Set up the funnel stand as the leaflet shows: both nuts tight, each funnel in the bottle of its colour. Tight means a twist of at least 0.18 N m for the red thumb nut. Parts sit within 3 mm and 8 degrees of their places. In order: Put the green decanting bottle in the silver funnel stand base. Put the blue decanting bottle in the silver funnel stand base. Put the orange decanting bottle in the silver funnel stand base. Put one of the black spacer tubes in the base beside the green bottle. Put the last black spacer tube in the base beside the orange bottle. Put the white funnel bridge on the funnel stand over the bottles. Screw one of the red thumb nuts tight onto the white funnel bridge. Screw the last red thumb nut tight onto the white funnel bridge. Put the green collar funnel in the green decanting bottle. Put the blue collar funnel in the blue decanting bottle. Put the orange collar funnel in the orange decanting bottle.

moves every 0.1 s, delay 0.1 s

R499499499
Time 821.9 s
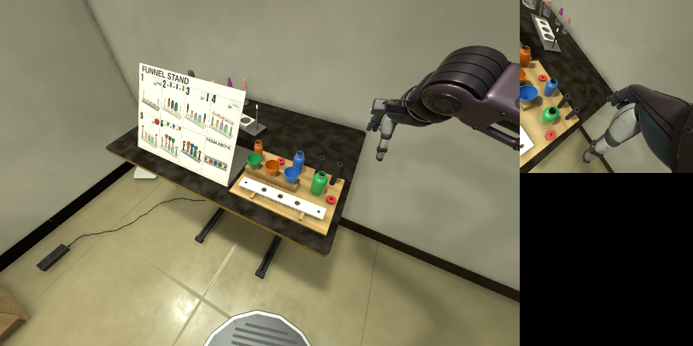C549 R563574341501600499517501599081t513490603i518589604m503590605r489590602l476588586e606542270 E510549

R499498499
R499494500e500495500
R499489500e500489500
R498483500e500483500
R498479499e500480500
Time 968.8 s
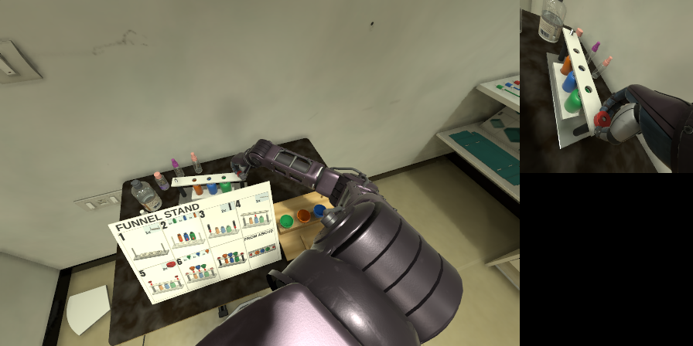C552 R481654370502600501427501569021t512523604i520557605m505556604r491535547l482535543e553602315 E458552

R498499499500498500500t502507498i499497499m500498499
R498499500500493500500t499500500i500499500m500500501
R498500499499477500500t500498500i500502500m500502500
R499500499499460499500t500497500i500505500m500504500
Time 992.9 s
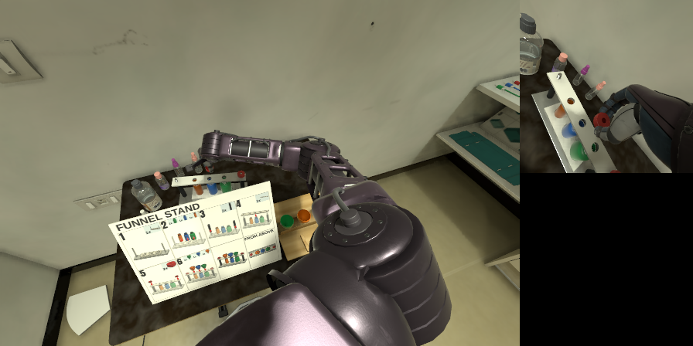C552 R449641366502600500444501583021t512522604i520556605m505556605r492535547l482535543e526591331 E458552

R445504491501486500500
R449506491500487500500
R459510492500489501500
R471512495500492501500
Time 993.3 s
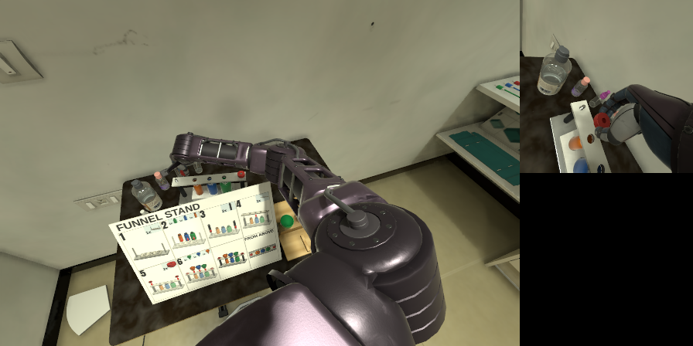C552 R428643363502600500429502570021t511522604i520555605m506557605r492536547l482535543e508591328 E458552

R484511497
R494506499501498500500
R499502499t502512497m500495498
hold
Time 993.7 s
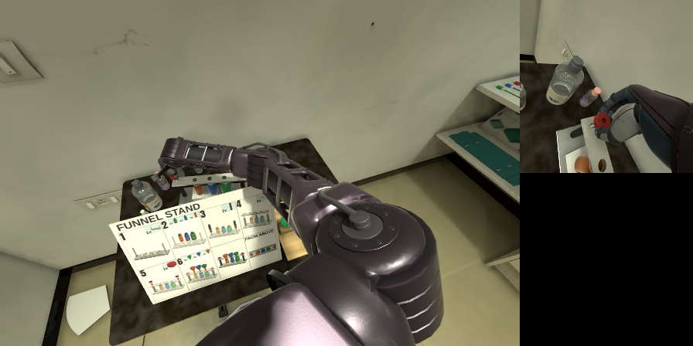C552 R422647363502600501425501566021t511522604i520555605m506557605r492536547l482535543e503592326 E458552

hold
hold
hold
R501499498
hold
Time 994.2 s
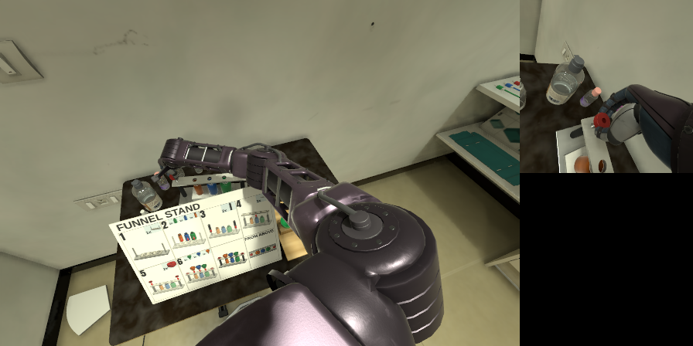C552 R421647363502600501425501566021t511522604i520555605m506557605r492536547l482535543e503592326 E458552

Rt503512497
hold
hold
R500500499
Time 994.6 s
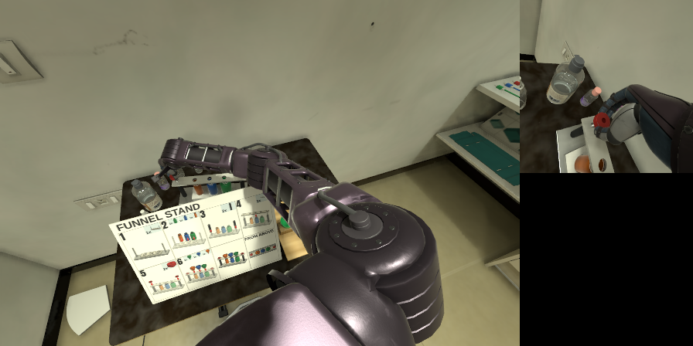C552 R422647363502600501425501566021t513522604i520555605m506556605r492536547l482535543e503592326 E458552

R500502500
R500504500
R499504500
R499504499
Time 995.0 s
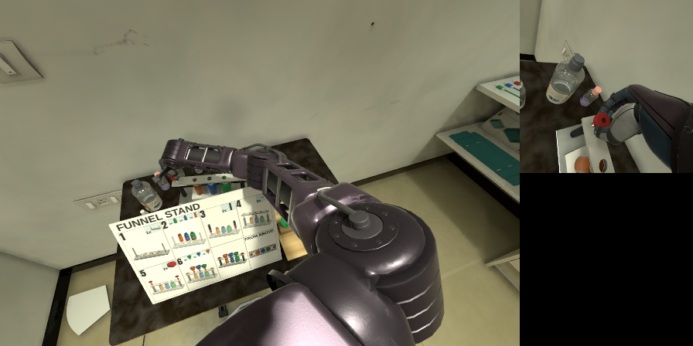C552 R422648363502600501425501566021t513522604i520555605m506556605r492536547l482535543e503592326 E458552

R499504499
R500505499
R500505499
R500505498
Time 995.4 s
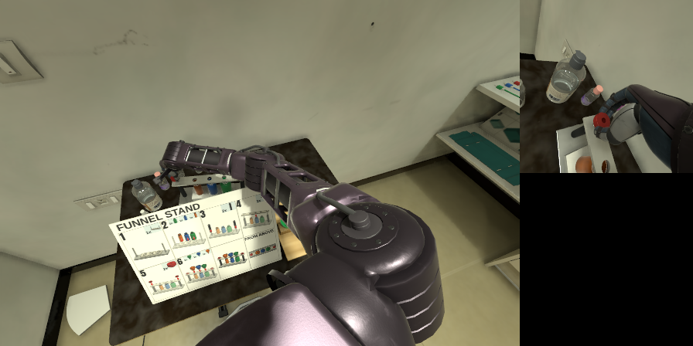C552 R421650363502600501425501566021t513522604i520555605m506556605r492536547l482535543e502592325 E458552

R500505499
R500505499
hold
hold
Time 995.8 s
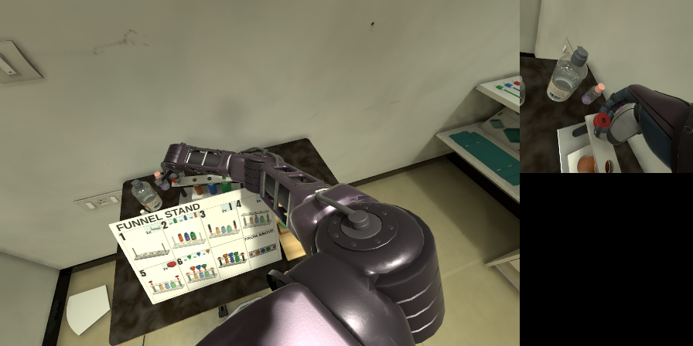C552 R421652363502600501425501566021t513522604i520555605m506556605r492536547l482535543e501593324 E458552

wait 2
R499500499500503500500
R499500499500519500500
R499500499500536500500
R499500500500546500500e473503485
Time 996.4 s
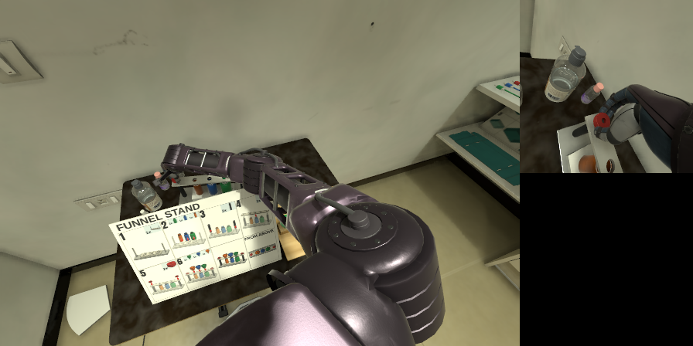C552 R421652363502600500431501572021t512522604i520555605m506556605r492536547l482535543e500594324 E458552

R499500500501549500500
R499500500501550500500
R499500500501547500500t502509498i499496499m500497499
R500500500501529500500t501503500i500499500m500499500
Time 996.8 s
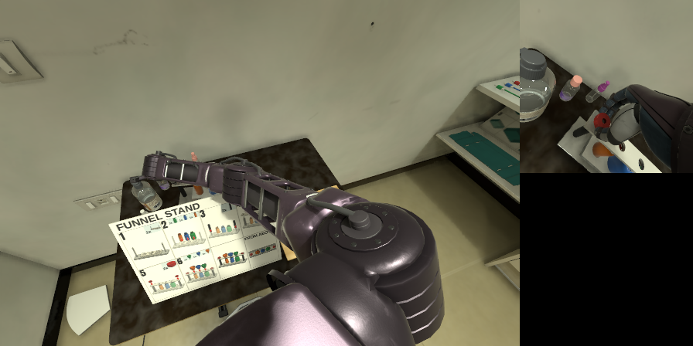C552 R421652364501600499497501600021t511522604i520554605m506556605r492536547l482535543e482592314 E458552

R500500499501507499500t501499500i500502500m500501500
R501500500500479499500t501497500i500504500m500503500
R501501500500458500500t501496500i500505500m500505500e546515525
R502500500500447500500
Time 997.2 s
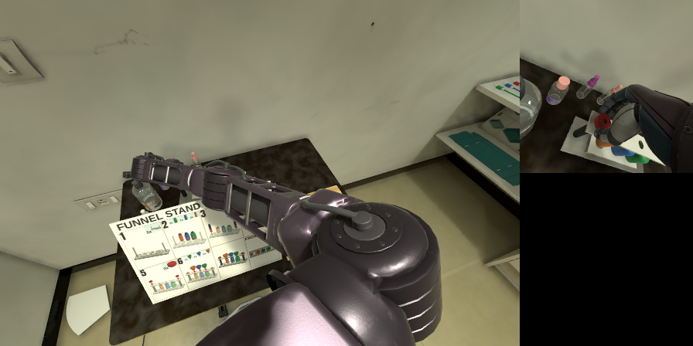C552 R422652364502600499495501600027t511519604i520557605m506559605r492536547l482535543e488594317 E458552

R502499499500445500500t501501500i500498500m500496500r500498508l501498507
R501499498500445500500t502508499i499498500m499496499
R500499498500448501500t501504500i500498500m500497500
R500497500500466501500i500501500
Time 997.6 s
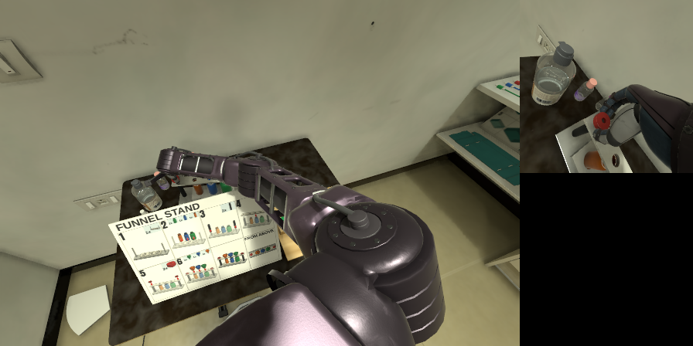C552 R422653363503600501429501570025t513520604i520557605m505557604r492534554l482533549e501593324 E458552

R500497501500490501500t500509498i500496499m500496499r500500499
R500498500499518501500t501519495i499492498m499492497r500500497l500500498
R500499499499540501500t502522493i499490498m499491497
R499499499500553500500r500500498e476506484
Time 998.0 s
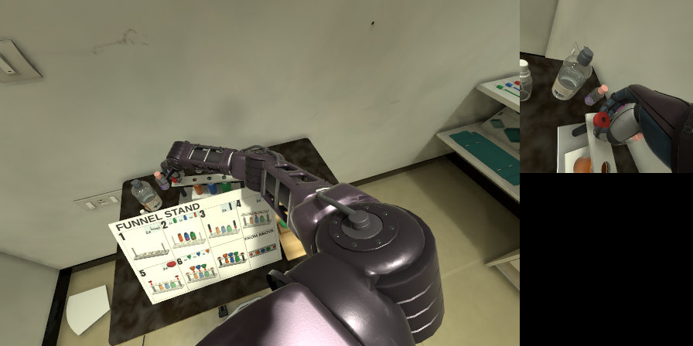C552 R422652363502600500426501567021t512522604i520556605m505555604r492534553l482533548e500594323 E458552

R498499499501556500500i498489497m500491497r500500498l501500498
R498499500501554500500t503518494i498490497m500492497r500500498
R499499500501551500500t503516495i499493498m500494498
R499499499501537499500t502508498i500497499m500497499
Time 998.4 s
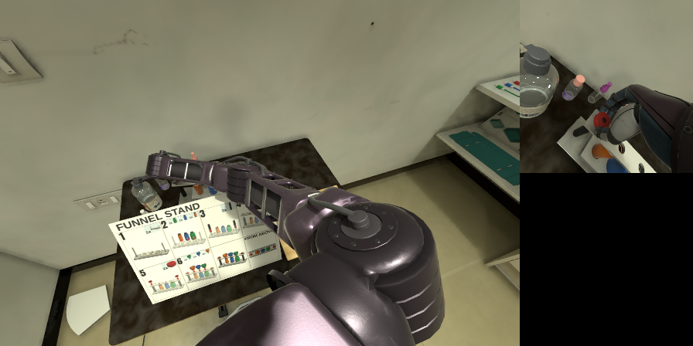C552 R422652364501600499490502600020t511522604i520555605m505554604r492534551l483533546e485593315 E458552

R500499499501517499500t501501500i500501500m500501500r500500501l500500501
R500499499501490499500t501498500i500503500m500503500
R500500500500465500500t501497500i500505500m500504500e539513521
R501500500500450500500t501496500i500505500m500504500
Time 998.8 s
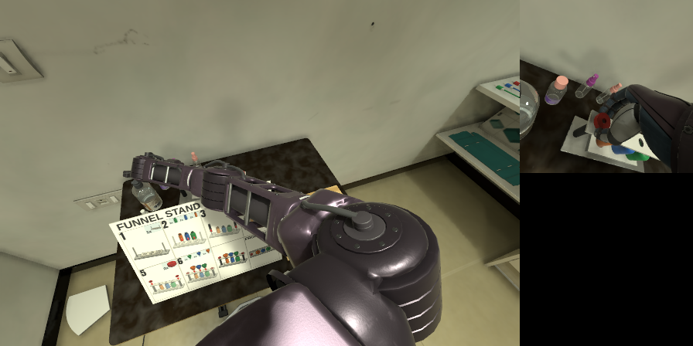C552 R422652364501600499502501600025t511519604i520557605m505557604r492534551l483533547e486593316 E458552

R502500499500444500500t501499500i500501501m500501501r500500502l500500502
R501499498500445500500t501505500r500500504l500500503
R500499498500446500500t501513498i499495499m500495499r500500502l500500501
R499498499500458501500t500504500i500496500m500497500r500500502l500500501
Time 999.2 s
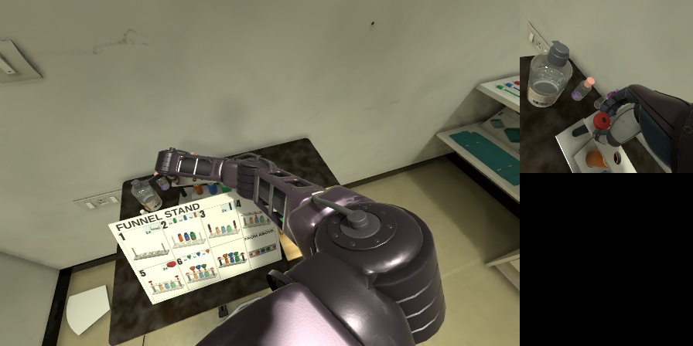C552 R422653363503600500434501575027t512520604i520559606m505559605r492534554l482533549e500594324 E458552

Rt500505499i500497499m500498499
R500498500500507501500t500514496i499493498m500495498r500501498l500500499
R500499500500533500500t501522492i498490497m500491496r500500497l500500498e492504494
R499499499500549500500t501521493i499491498m500492497
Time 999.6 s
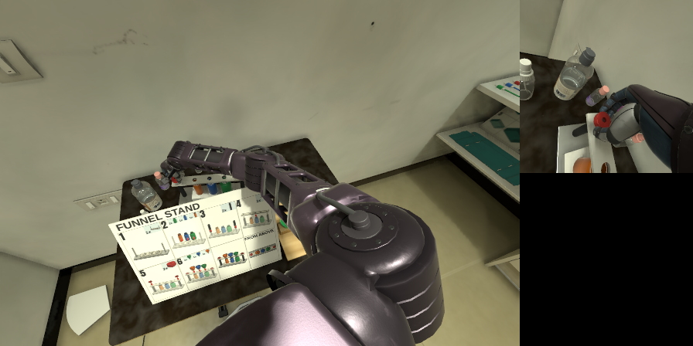C552 R422653363502600501422501563022t513522604i520556605m505556604r492534554l482533549e501594324 E458552

R499498500500555500500i499490498r500500498l501500498
R499498500501555500500i499491498r500500498
R499498500501552500500t503518495i499492498m500493498r500500498l501500498
R499499500501544500500t502511497i499496499m500496499l500500499
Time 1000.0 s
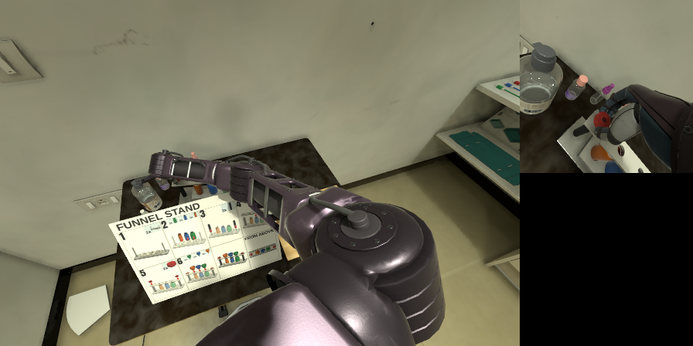C552 R422653364501600499484501599021t511522604i520555605m505555604r492534551l483533546e487594316 E458552

Rt501503500i500499500m500499500r500500501l500500501
R500499499501501499500t501499500i500502500m500502500
R500499500500474499500t501498500i500504500m500504500l500500501
R500500499500455500500t502496500i500506500m500506500e546512525
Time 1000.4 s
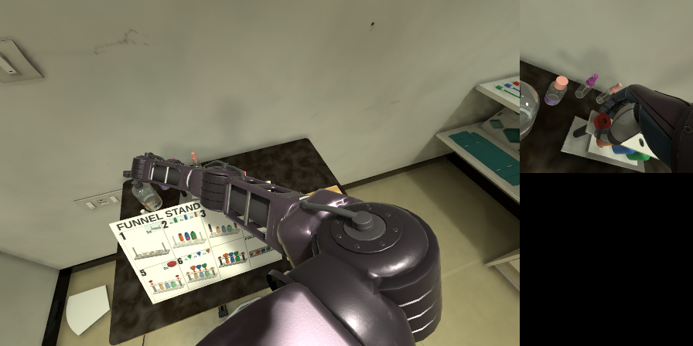C552 R422652364501600499511501599024t510520605i520556605m505556605r492534552l483533547e481591313 E458552

R501500499500446500500i500505500r500500502l500500501
R502500498500444500500t501502500i499500500m500501501r499500504l500500503
R501500498500445500500t501511499i499495500m500496500r499500502l500500502
R501499498500450500500t501506500i500496500m500496500r500500502l500500502
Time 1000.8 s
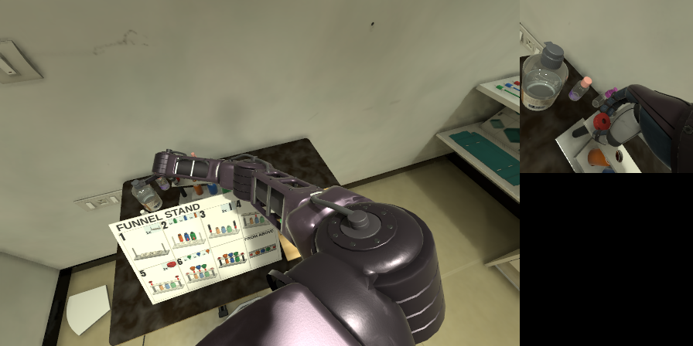C552 R422653364502600500439501580030t512518604i520560605m505561605r492534555l482533549e500594323 E458552

R500498500500469501500t501500500i500497500m500495500
R500498501500487501500t500508498i500498499m500498499r500501500l501500500
Rt500517495i499493498m500495498r500500498l500500498
Rt500523493i499492498m500493497
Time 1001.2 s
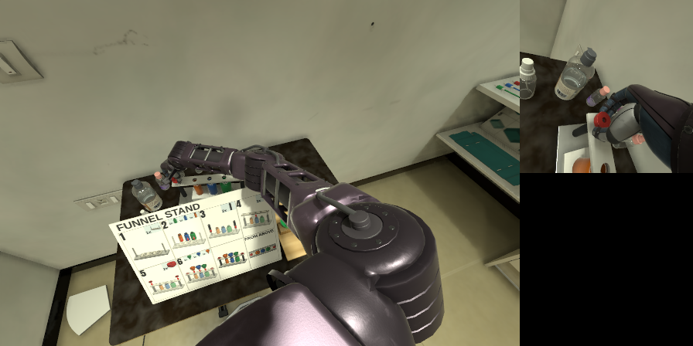C552 R422653363502600501415501553024t514520605i520557605m505557605r492534555l482533550e502592325 E458552

Rt500521493i499492498r500500498l500500498
R499498500500501500500i499490497m500492497r500500498l501500498
R499498500500504500500t500519494i499491498m500493498r500500498
R499498499500517500500t500517495r500500498l501500498
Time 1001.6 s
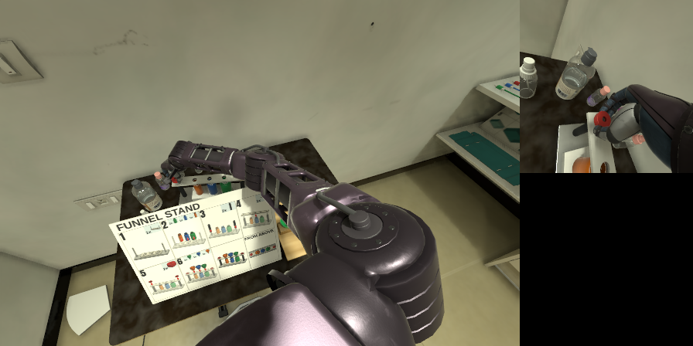C552 R422653363502600501415501553021t514523604i520557605m505556604r492534553l482533547e502592325 E458552

R499499499500536500500t500516495i499493498m499495498r500500498l500500498
R499499500500550500500t500514496i499494498m499495498r500500498
R499499500501555500500t500510497i500497499m500497499r500500498l500500498e468503482
R499499500501555500500r500501498l500501498
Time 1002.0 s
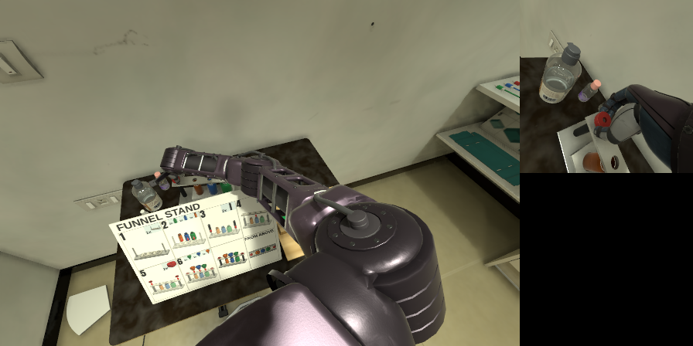C552 R422653363502600499451502587021t512522604i520556605m505556604r492533550l482533545e495595320 E458552

R499499501501553500500
R499499500501542499500t501507499i499499500m500498500
R500498499t501502500i500501500m499500500r500499501l500499501
R500498499501495499500t502499500i500503500m500502500
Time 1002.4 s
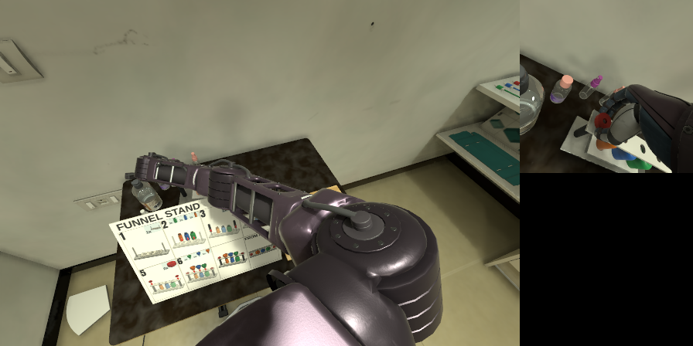C552 R422653364501600499512501599023t510521604i520555605m505557605r492534548l482534543e479590312 E458552

R501499500500470500500t502497500i500505500m500504500
R502500499500453500500t501496500m500505500
R502500499500445500500t500498500m500502500e549507526
R501500498500444500500t500502500i500497500m500496500r500501506l500500506
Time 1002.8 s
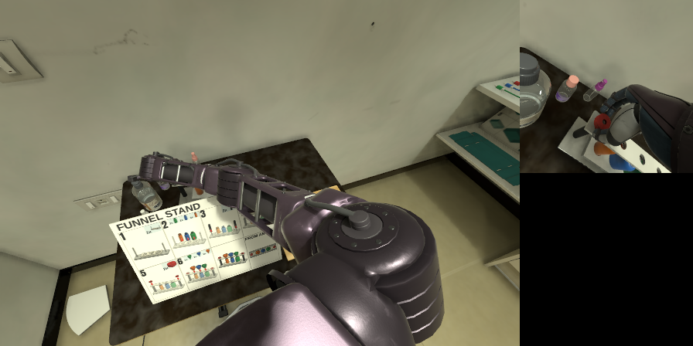C552 R422652364502600500470501595031t512517604i520560605m505561605r492533549l482533544e494595320 E458552

R501499498499445500500t500502500m500496500
R500499498499454501500m500496500
R500498500t500503499i500501500m500499500
R499499499500501501500t501510498i499498500m500497499r499500499l500500499
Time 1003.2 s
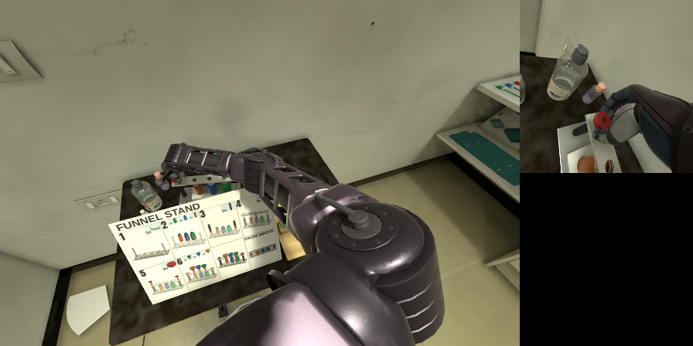C552 R422653363502600501420501560026t512519604i520558605m505557605r492534555l482533550e501593325 E458552

R500499498500528500500t502518496i499493499m500494498r499500497l501500498
R499499498500546500500t502524492i499490497m500491496
R498499499501554500500t503521493i499490497r500500498l501500498e472504482
R498499499501555500500i499490497m499491497r500500498l501500498
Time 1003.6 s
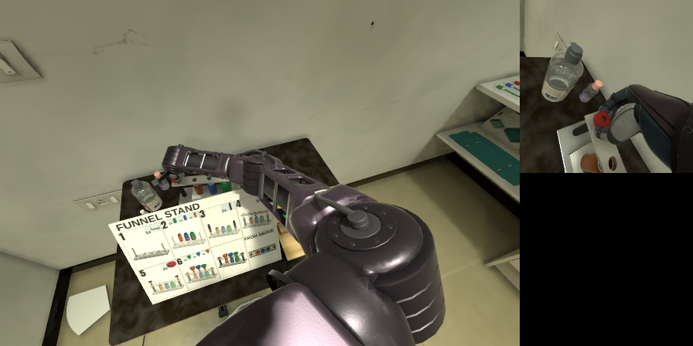C552 R422653363502600499438502579021t511523604i520557605m505555604r491534553l482533548e499595323 E458552

R498498500501553500500t504519494i499491498m499492498r500500498
R498498500501548500500t504514497i499494499m500495499l500500499
R499499499501529500500t502505499i499499500m501499499r500500501l500500501
R499499499501506499500t501500500i500502500m501502500
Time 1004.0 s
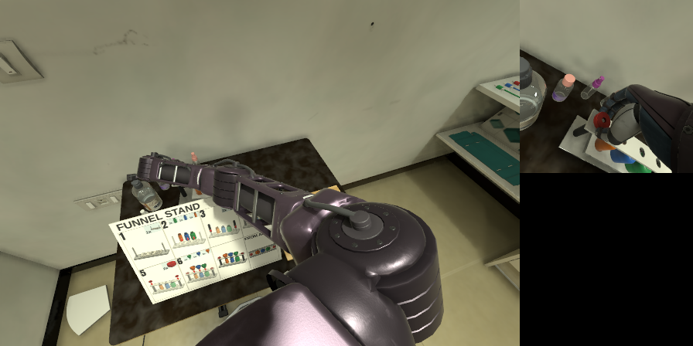C552 R422653364501600498504501600020t510522604i520555605m505554604r491534551l483533546e482592314 E458552

R499499499501479500500t501498500i500504500m500503500
R500499499500458500500t501496500i500505500m500504500
R501499499500447500500i500503500e550510527
R501499499500445500500t502502500i500496500m500498501r500500503l500500502
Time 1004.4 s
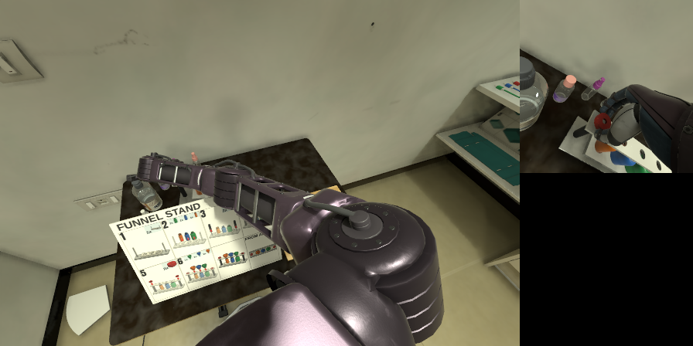C552 R422653364502600500477501597029t510518604i520560605m505559604r492534552l482533548e493595319 E458552

R501500498500445500500t503508499i500497500m500498500
R500500498500448500500t502504500m500498500l500500502
R500498499500466501500t501505499i500499500m500498499
R500498500500489501500t500513497i499493498m500494498r500500498l500500498
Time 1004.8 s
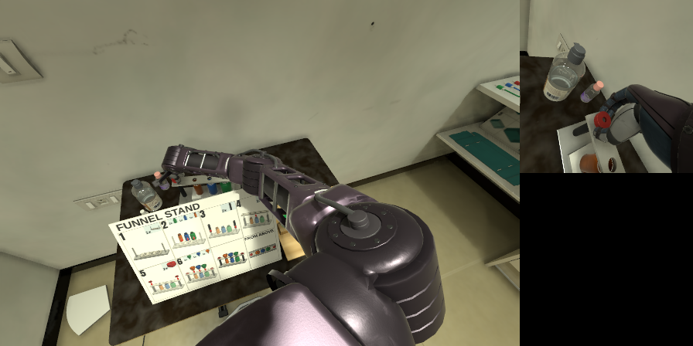C552 R422653363503600501423501564024t513521604i520558605m505557605r492534555l482533550e501593324 E458552

R499499499499518501500t501522493i499490497m499490496l501500498
R499499499500540500500r500500498
R499499499500553500500t501521493i499491498r500500498l501501498e477506484
R499499500501556500500t502519494m500492498r500500498
